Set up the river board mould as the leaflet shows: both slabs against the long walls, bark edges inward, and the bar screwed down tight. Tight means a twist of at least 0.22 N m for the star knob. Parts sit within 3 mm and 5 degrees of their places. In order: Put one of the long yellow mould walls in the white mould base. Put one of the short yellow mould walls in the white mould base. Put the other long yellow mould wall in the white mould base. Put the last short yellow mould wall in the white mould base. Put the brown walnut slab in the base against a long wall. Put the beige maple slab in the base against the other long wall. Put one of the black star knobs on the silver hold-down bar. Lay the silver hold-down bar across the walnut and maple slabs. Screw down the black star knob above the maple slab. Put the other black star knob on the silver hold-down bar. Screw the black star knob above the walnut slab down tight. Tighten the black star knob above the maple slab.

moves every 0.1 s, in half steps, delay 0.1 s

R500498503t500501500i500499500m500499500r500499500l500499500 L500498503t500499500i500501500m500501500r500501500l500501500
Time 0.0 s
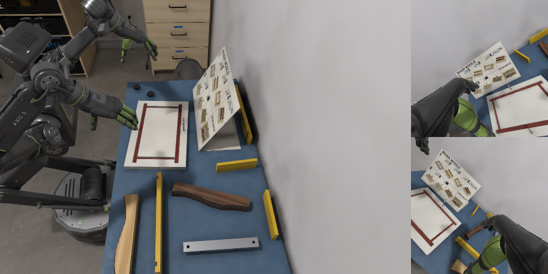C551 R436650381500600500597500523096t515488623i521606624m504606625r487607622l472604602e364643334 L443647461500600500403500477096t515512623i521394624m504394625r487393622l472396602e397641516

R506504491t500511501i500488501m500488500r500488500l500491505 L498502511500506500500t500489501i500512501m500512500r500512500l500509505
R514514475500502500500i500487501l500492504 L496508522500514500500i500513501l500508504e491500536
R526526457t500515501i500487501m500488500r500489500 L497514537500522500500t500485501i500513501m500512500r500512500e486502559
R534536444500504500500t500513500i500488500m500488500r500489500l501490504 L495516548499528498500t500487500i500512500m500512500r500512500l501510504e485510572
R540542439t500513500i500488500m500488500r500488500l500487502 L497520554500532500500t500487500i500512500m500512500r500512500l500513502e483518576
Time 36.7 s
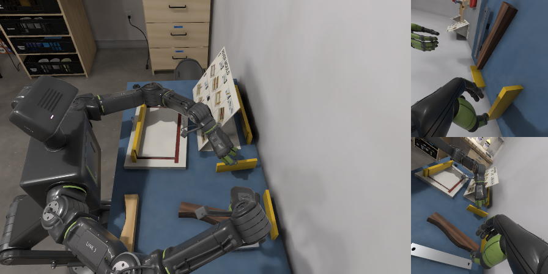C551 R526679324501600500513500599034t515522624i521571625m504572625r488572621l472574609e463665282 L534715398566574512483500598034t515478624i523429625m507429626r490460566l478461560e449696468

L510512503500502493500
hold
hold
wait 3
L497496500
hold
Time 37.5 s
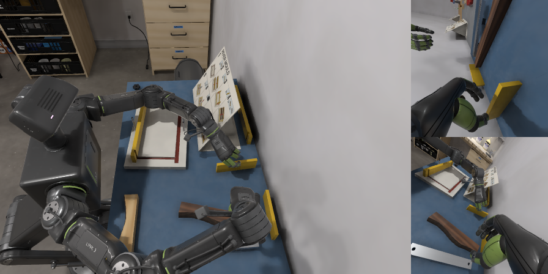C551 R526679324501600500513500599034t515522624i521571625m504572625r488572621l472574609e463665282 L537717398570571511484500599034t515478624i523429625m507429626r490460566l478461560e449699468

hold
hold
Le500484503
Le499464508
Le500452510
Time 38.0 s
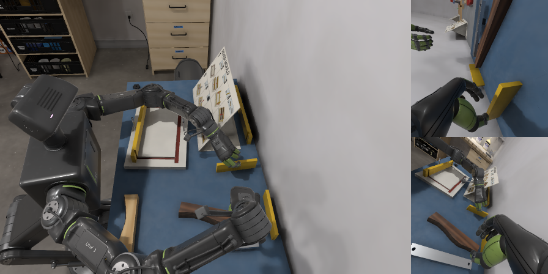C551 R526679324501600500513500599034t515522624i521571625m504572625r488572621l472574609e463665281 L537717398570571512484500599034t515478624i523429625m507429626r490460566l478461560e449695468

Le497452507
Le498452504
Le499448498
Le498452497
hold
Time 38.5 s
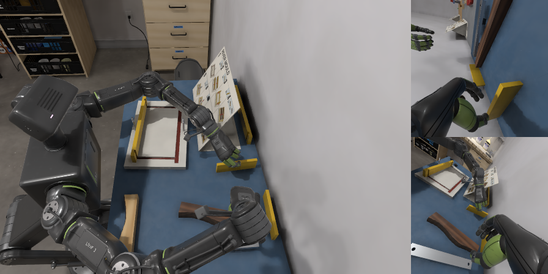C551 R526680324500600500513500599034t515522624i521571625m504572625r488572621l472574609e463666282 L537718398569571512483500599034t515478624i523429625m507429626r490460566l478461560e448682470

Le500484497
L496500501500500500500
hold
hold
L500508503
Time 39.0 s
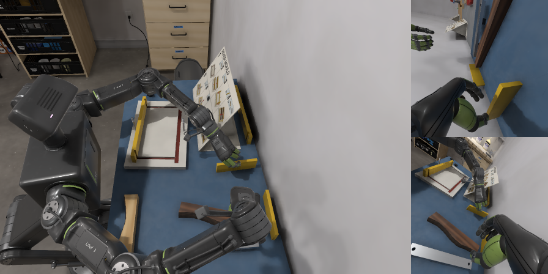C551 R526679324500600500513500599034t515522624i521571625m504572625r488572621l472574609e463665281 L537717398570571512483500599034t515478624i523429625m507429626r490460566l478461560e448679470

L502522503
L503534505
L506536505
L506536505
L503534505
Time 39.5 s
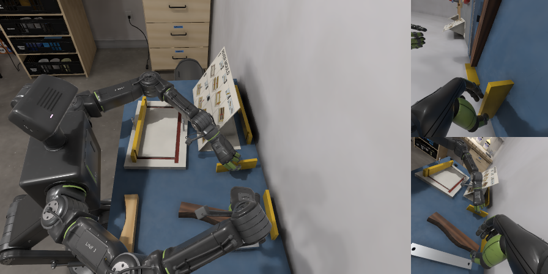C551 R526679324500600500513500599034t515522624i521571625m504572625r488572621l472574609e463665281 L538725399569571512483500599034t515478624i523429625m507429626r490460566l478461560e448683469

L501526504
L501518504
hold
hold
hold
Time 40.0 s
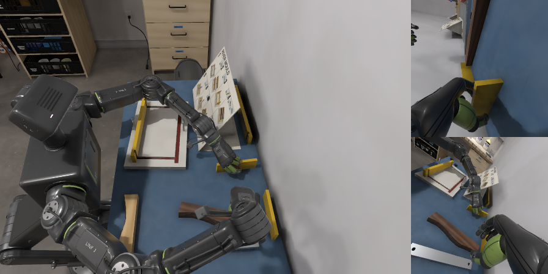C551 R526679324501600500513500599034t515522624i521571625m504572625r488572621l472574609e463665281 L539731399570571512483500599034t515478624i523429625m507429626r490460566l478461560e449688469

Lt500495500i500505500m500506500
hold
Li500505500m500506500
Lt500496500i500505500m500506500
Lt500497500i500505500m500506500
Lt500497500i500505500m500506500
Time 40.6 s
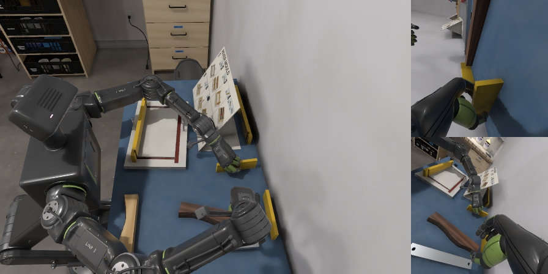C551 R526679324500600500513500599034t515522624i521571625m504572625r488572621l472574609e463665281 L539731399570571512483500599020t515472624i523436626m507437626r490460566l478461560e449687469

Lt500496500i500506500m500506500
Li500506500m500506499
Lt500496500i500506499m500506499
Lt500501500i500506500
Lt500493498i500503499m499503499
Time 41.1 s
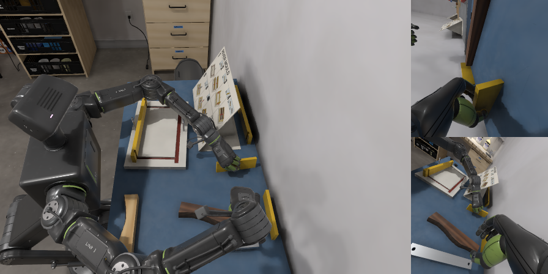C551 R526679324500600500513500599034t515522624i521571625m504572625r488572621l472574609e463665281 L539731399570571512483500599010t515469625i524444626m507445626r490460566l478461560e449687469

Lt502480493i498508497m499507496r500499498l501500498
Lt503468486i497513493m499512492r500500497
Lt504467485i497515493m499515491l501500497
Li497516493m498516491r500500497
Lr500500497l501500497
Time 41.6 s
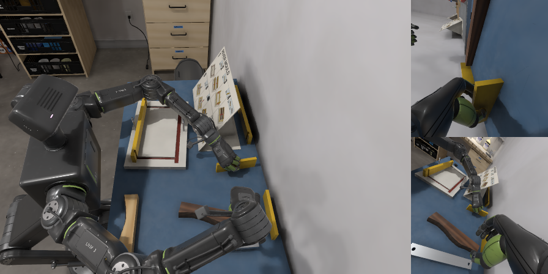C551 R526679324500600500513500599034t515522624i521571625m504572625r488572621l472574609e463665281 L539731399570571512483500599006t516466623i524444625m507445625r490460563l479461557e449687469

Lr500500497
Ri500502501m500499499 Lt503469486r500500497l500500498
Rt500492501i499510502m500491494r500495498l501499500 Lr500500497l500500498
Rt500480502i497521502m501476477r501481487l503485495
Rt500474500i495529498m501475462r502470467l506468480 Lr499499498l500499498
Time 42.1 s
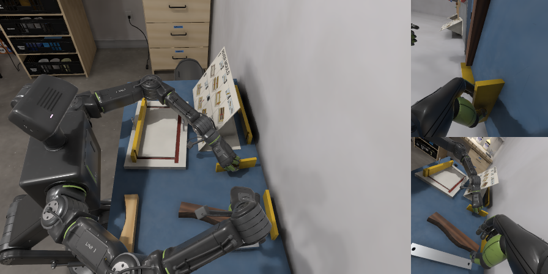C551 R526679324501600500513500599042t515514626i520581627m504561618r488565618l473570609e463665281 L539731399570571512483500599006t516466624i524445625m510445625r491460559l479461553e449687469

Rt500474498i495523497m502484462r502474453l506468462
Rt500483497i497514497m501496475r501488460l502480458
Rm501498489r501498477l501495473 Lt504469486m495517491r500499499l500499499
Rm500499493l501501487
Rl500501496
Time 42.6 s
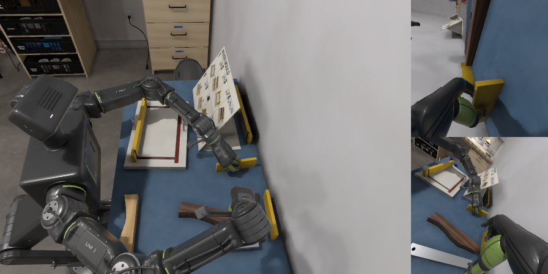C551 R526679324501600500513500599071t515488623i515604624m506544577r490540567l478538563e463665281 L539731399570571512483500599006t516466624i524445625m508445625r490459557l478459552e449687469

Rt500512501i500494501m500500497r500500499l501501497 L497494500r500499499l500499499
Rt500517502i500488501 L495474496
Rt500515501i500488500 L491450494
Rt500512500 L478430494e495460503
Rt500511500i500492499 L465420493
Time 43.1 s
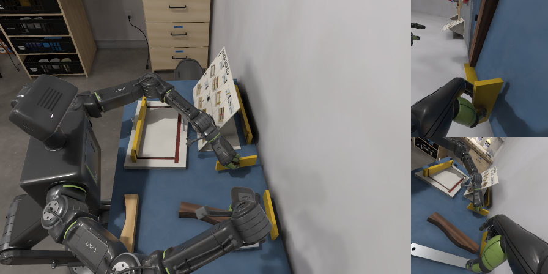C551 R526679324500600500513500599047t515505625i516590625m506544574r490540566l479539560e463665281 L537722398570571512483500599006t516466624i524444625m508445625r490458556l478458551e448682470

Rt500513500i500488500 L451422493
R497498502500502500500t500512500i500487500 L440428496
R500498503502508503500t500510500i500488500 L433436499e474456526
R504498502506514505500t500508500i500489500 L427444501
R506500505510520507500t500501500i500496500 L424450503500502500500
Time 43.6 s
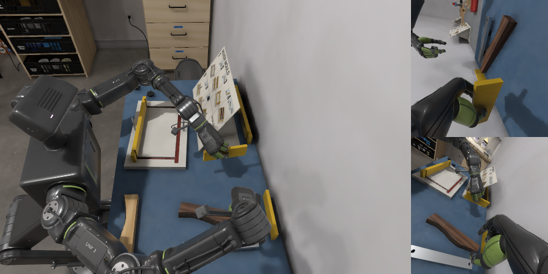C551 R526679325498600502519498598022t515521625i516573625m506544574r490540566l479539560e463666281 L521703397570571512483500599006t516466624i524444625m508445625r490458556l478458551e442670477

R507500510511524509500t501513497i501486497m500500498r500501498l500500498 L419456507
R509502513513524511500t500503499i500496499m500500499r500501500l500500499 L417466515500504500500e461474538
R512504516513526511500t501513497i501487497m500500498r500500498l500500498 L417474525500506500500
R511506519511526509500t499497501i499504501m500500501r500500501l500500501 L418480537501506502500
R511504522511526509500t500506499i500495499m500500499r500500499l500500499 L419484545500506503500
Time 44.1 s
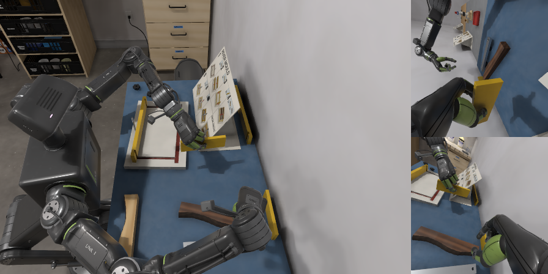C551 R529681329491598515542490590005t516532623i516561623m506543573r490540565l479539558e462668279 L499695402571570509487500599006t516466624i524444625m508445625r490458556l478458551e430665489

R512504523514526510500t499494502i499507502m500500502r500500501l500500501 L424482552
R510506525514526510500 L429484556500504500500
R510508527511526509500 L433488560501506502500
R511508529511526509500 L436492565501506502500
R512508531513524511500 L444494572500506500500e412526546
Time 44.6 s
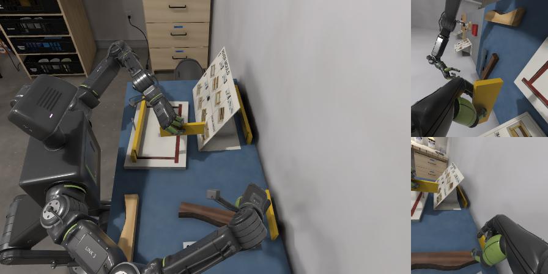C551 R533683335487595528562486577014t515526625i515568625m506543574r490540566l478539559e462671277 L482692415571570506492500600006t516466624i524444625m508445625r490458556l478458551e414668500

R510508532513524511500e498502497 L451496579498506501500
R512510533511526509500 L461498582
R513510532513526508500 L469498584501504502500t505469486m497518490r500499500
R513514532516524508500 L473500586
R513516535519524506500 L474498587500502500500
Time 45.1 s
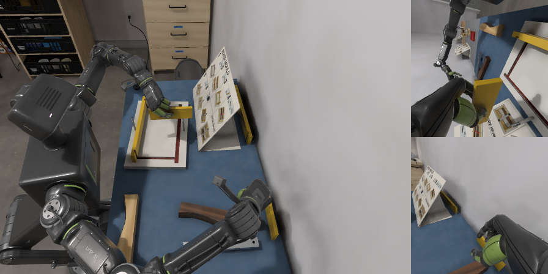C551 R537686346487588545581484557015t515526625i515568625m506543574r490540566l478539559e462673276 L470691439571571503496500600006t517466624i524444625m505446625r490457556l478458551e386679512

R515522541518524504500 L473498586t504469486m500515491
R515524548520524503500 L471498587501502502500
R515528556520522503500 L474498587501502502500
R516530557520522503500e509504509 L474498585t502469486m503512493
R519532560521522505500 L474498585500502500500
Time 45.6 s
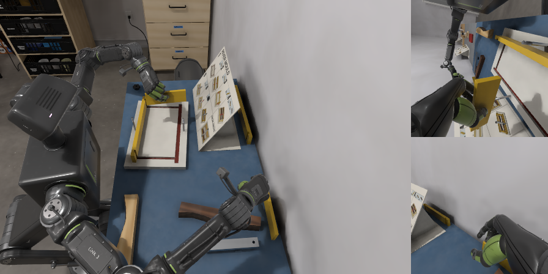C551 R542693359494580560591480536015t515526625i515568625m506543574r490540566l478539559e462676276 L463691461571570502498500600005t518466624i524444626m502448624r490457556l478458551e371685512

R520532562520524503500 L474498585
R518536563518522504500 L476498586t501469486i496517492m499514492
R517532562518522504500 L479496584
R515530556517520503500e518474536 L483498569
R510526552517518503500 L485502558501502502500e494508499
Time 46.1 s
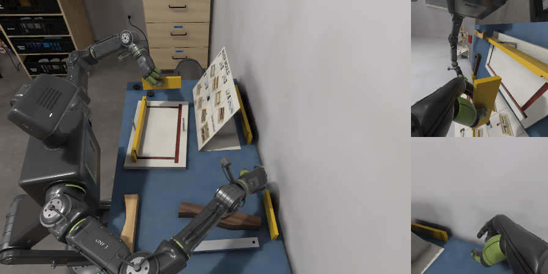C551 R548703378506567574597479511015t515526625i515568625m506543574r490540566l478539559e468674285 L457691486571570500499501600006t518466624i524444625m507447625r490457556l478458551e359688511

R509526550515516504500e520506535 L487502547
R510526552515516504500 L490500534t499469486
R514524551517518503500 L493496525
R518526556516516501500 L495498511
R519528560516514501500
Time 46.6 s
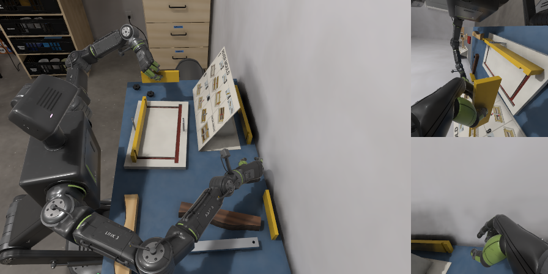C551 R552710394515556581598482494015t515526625i515568625m506543574r490540566l478539559e475684295 L455692495571571500500500600006t518466624i524444625m507447625r490457556l478458551e359689511

R517530564516512501500
R515532566514512500500
R513528560514512500500
R512522551513510501500
R510516537509508499500e504532544 Lt498469486i496516493m498513493
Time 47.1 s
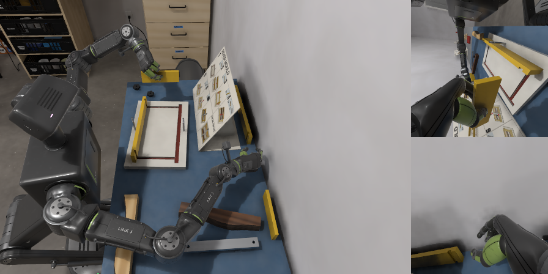C551 R556718412523545586597485482015t515526625i515568625m506543574r490540566l478539559e479702311 L455692495570571500500500600006t518466624i524444625m507447625r490457556l478458551e359689510

R504510527506504498500
R501506512503502500500
R498500501 Lm502514492
hold
hold
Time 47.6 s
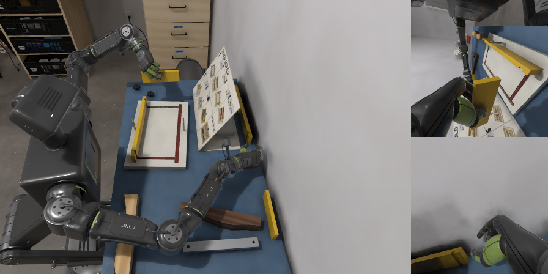C551 R557720415525543587597485480015t515526625i515568625m506543574r490540566l478539559e480704315 L455692495571571500500500600005t516466624i523444625m501447625r490457556l478458551e359690511

hold
Lt499469486i497517492m504515491
R499496496 L499498496
R501496494
L499496496m501515491
hold
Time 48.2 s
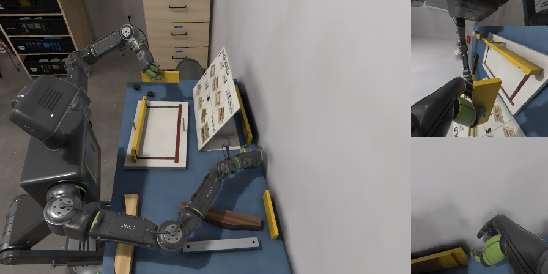C551 R557720415525543587597485480015t515526625i515568625m506543574r490540566l478539559e480704315 L455692495571571500500500600006t515466624i523445625m505446625r490457556l478458551e359690511

hold
Lm504516490
R500502503
R500508510502500499500
R502514516
